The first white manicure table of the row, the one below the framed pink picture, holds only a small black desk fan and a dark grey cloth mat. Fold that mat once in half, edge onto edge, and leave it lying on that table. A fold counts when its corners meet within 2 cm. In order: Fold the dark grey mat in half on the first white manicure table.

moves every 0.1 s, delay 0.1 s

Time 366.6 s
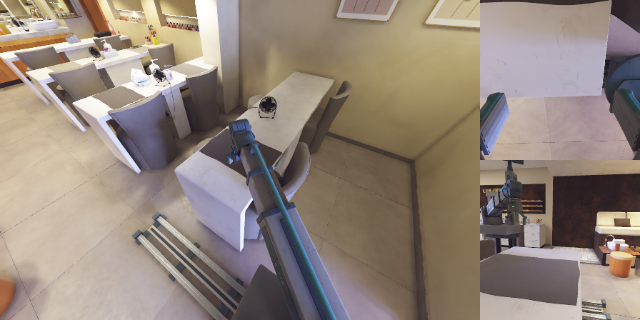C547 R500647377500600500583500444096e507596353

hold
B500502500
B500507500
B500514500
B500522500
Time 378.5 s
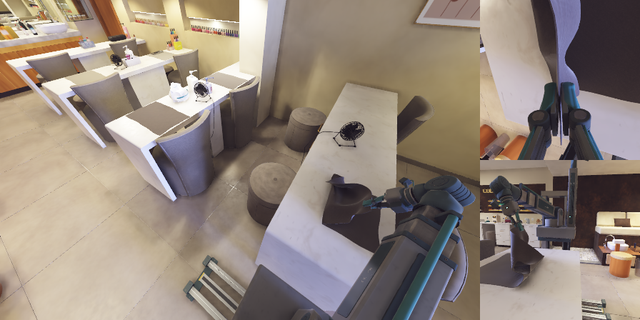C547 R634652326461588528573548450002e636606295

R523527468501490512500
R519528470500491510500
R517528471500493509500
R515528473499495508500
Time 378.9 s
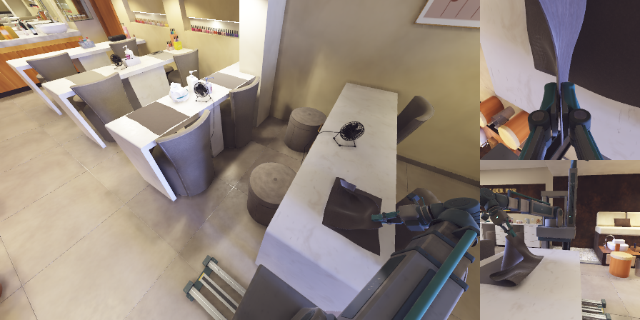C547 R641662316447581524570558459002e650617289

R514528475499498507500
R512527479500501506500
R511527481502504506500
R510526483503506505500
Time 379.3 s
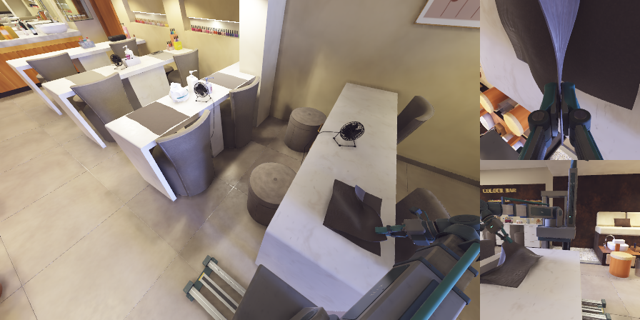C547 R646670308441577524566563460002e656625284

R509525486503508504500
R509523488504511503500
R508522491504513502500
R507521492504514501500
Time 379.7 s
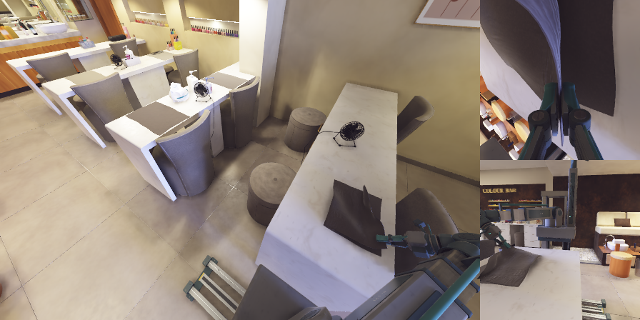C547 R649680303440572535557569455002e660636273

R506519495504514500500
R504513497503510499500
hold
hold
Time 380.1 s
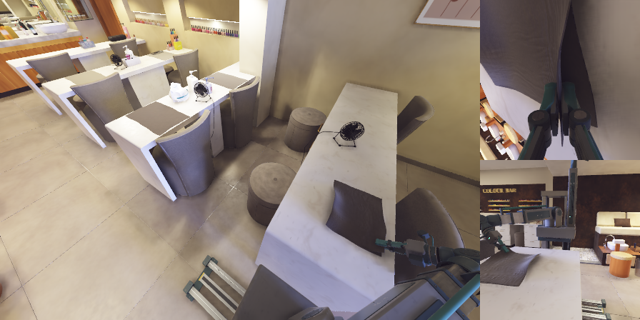C547 R651685302446571545551571451002e658641267

hold
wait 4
R498496502500500501521
R497493503
R499493502
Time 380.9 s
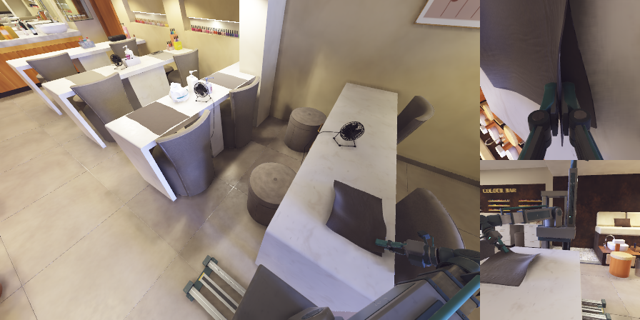C547 R651685302446571545551570451002e658641268

R502496498
R508499494
R512500490
R516498487
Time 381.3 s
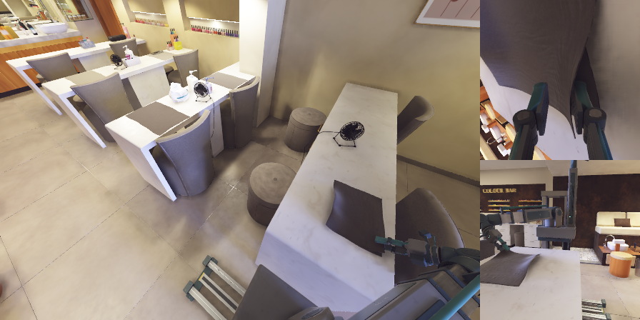C547 R651683302446571545551571451023e659639267

R518495485
R518488485
R516480486499500499514
R510467491497500497500
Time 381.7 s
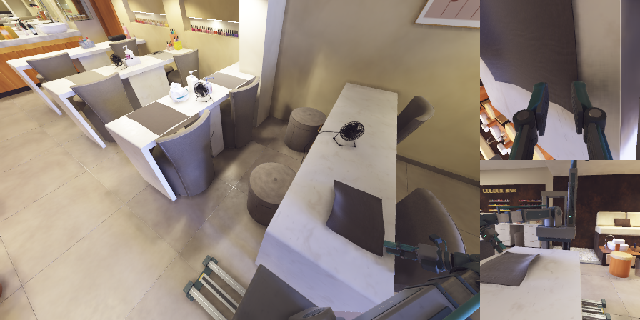C547 R658681296446571545551571451023e665637263

R504455497495500494533
R496446504492500491500
R491443508491500488529
R488446511490500488500
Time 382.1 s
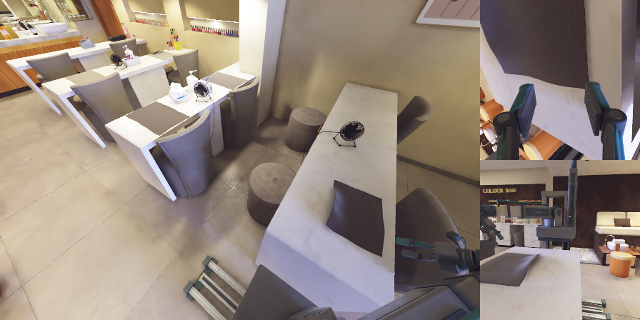C547 R659665295451578540556563446062e662618265

R487454511491500489500
R491471508494500493500
R495486504
hold
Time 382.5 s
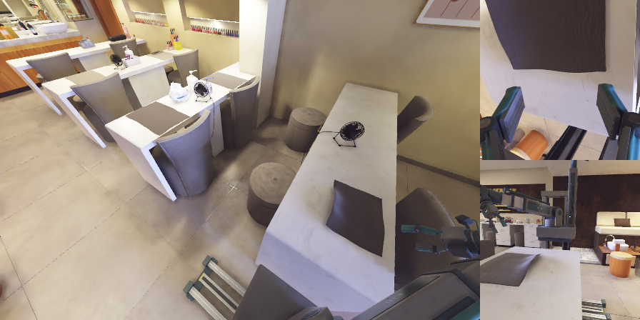C547 R655650298462587532563550441071e654605271

hold
R500500501500500500500
R499501502499500499489
R494506511497499496500
R487512521495497493478
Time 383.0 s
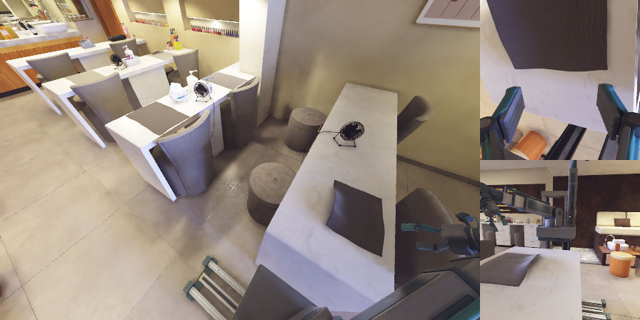C547 R655650299462587532563550441071e654605271

R480519533493496490500
R476522540492496489484
R474524543492496489500
R473524544492496489483
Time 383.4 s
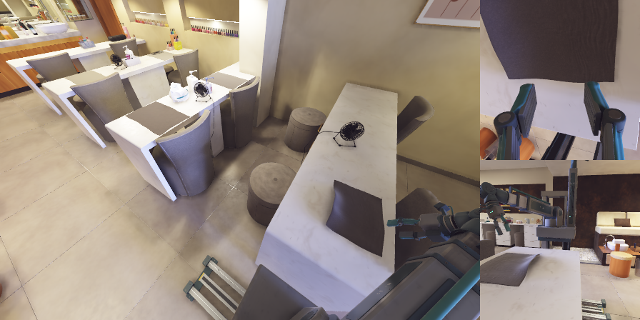C547 R649656308470592524570539440044e645607282

R473524544493496489500
R473524544493497489483
R473524544493497489500
R473524544493496489486
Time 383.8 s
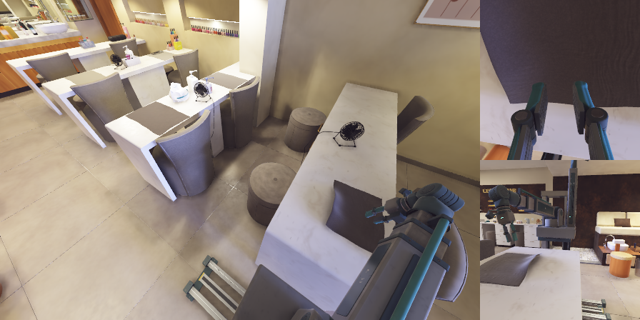C547 R640664324481597514577523441022e632611300

R475523542493496489500
R478520538493496489490
R482516530494497491500
R485513523496498494500
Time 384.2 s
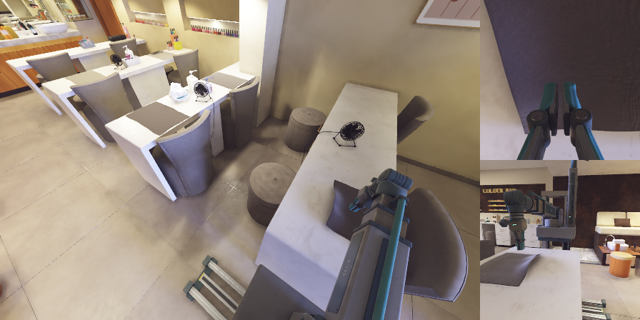C547 R630673340496600503582505443000e616618320

R487516516498499497500
R486522512
R484525511
R483523511
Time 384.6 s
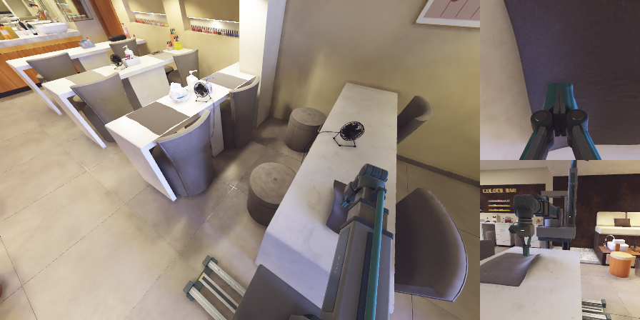C547 R625679346500600500583500444000e611623325

R482519512
R483514512
R484510511
R485506510
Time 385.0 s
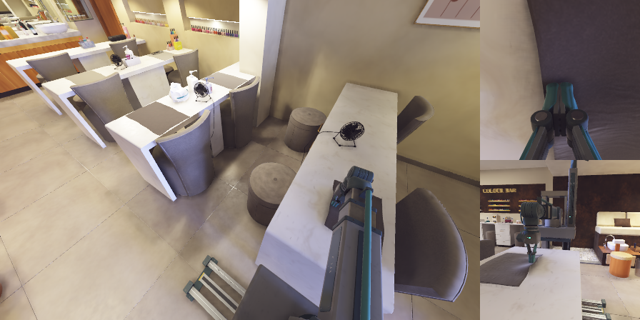C547 R619686350500600500583500444000e606628328

hold
hold
R499500501
hold
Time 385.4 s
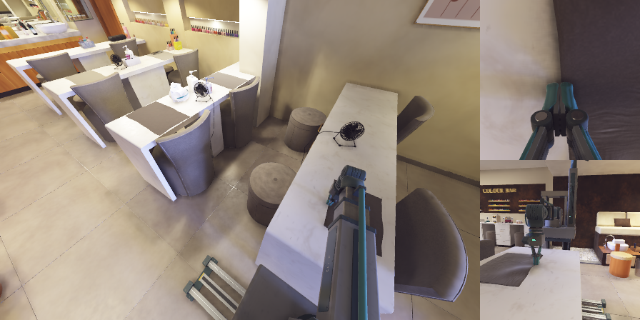C547 R616687352500600500583500444000e604629330

hold
R500493500
R500485499500500500518
R500473495499500501500
R499464490497500502536
